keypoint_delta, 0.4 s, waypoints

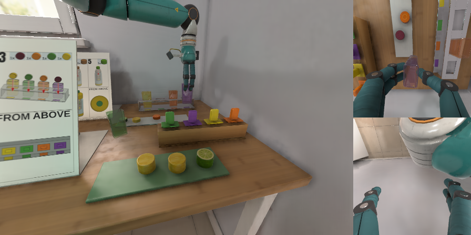R 218 -218 -315, 22 97 6, -21 -1 98, 126, tips 0 -75 146, 12 74 147, -12 74 147. L 44 82 507, 0 100 -6, -10 6 99, 20, tips 0 18 145, 12 -19 147, -12 -19 147. Base. Head 52 24. Camera 213, 0 41 91, 100 0 0

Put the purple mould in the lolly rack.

R500500500i500500500m500500500 L505491618497497497498502527t500477489i500519493m500519493 B500500500
